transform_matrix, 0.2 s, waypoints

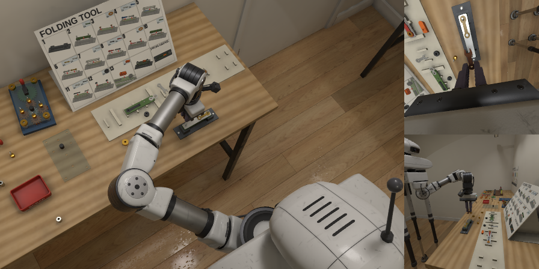R 695 -64 955, 0 0 -100, -100 -3 0, 13. Base. Camera 193 325 2143, 32 -30 -90, -52 -85 10
matrix: 0.034 -0.999 0.001 0.695 -0.999 -0.034 0.002 -0.064 -0.002 -0.001 -1.000 0.955; gripper: 0.013
base: 0.000 0.000 0.000

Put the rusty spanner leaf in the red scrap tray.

matrix: 0.044 -0.999 0.000 0.698 -0.999 -0.044 0.003 0.017 -0.003 0.000 -1.000 0.955; gripper: 0.009
